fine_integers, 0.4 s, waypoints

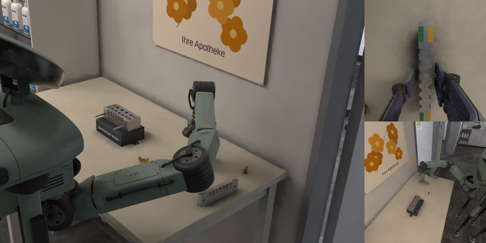R 764 21 34, 0 0 -100, -9 100 0, 32. Base. Camera -220 -927 837, 62 65 -44, 74 -67 4
76422,2132,3383,1485,-31374,-26,3196,0,0,0

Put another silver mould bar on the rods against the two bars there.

76413,2121,3449,1578,-31351,-49,2598,32,63,0
